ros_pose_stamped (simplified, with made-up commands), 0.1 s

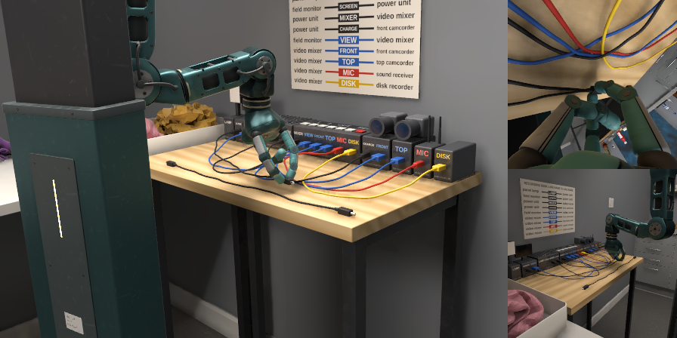R 246 -177 33, -21 -53 -82, -31 -76 57, 21, tips 0 30 105, 11 6 154, -12 7 155. Base. Camera -724 -786 355, 79 55 -26, 56 -83 -5
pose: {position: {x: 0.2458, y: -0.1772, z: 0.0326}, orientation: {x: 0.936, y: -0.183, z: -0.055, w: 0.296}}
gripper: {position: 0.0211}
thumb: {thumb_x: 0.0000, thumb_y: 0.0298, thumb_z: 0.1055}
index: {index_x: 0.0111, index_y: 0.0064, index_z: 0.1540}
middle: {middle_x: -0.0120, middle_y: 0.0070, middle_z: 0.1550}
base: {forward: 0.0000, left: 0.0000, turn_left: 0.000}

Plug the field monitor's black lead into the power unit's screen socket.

pose: {position: {x: 0.2673, y: -0.1398, z: 0.0549}, orientation: {x: 0.947, y: -0.111, z: -0.032, w: 0.299}}
gripper: {position: 0.0060}
thumb: {thumb_x: 0.0000, thumb_y: 0.0297, thumb_z: 0.1055}
index: {index_x: -0.0018, index_y: -0.0013, index_z: 0.1472}
middle: {middle_x: 0.0027, middle_y: -0.0019, middle_z: 0.1470}
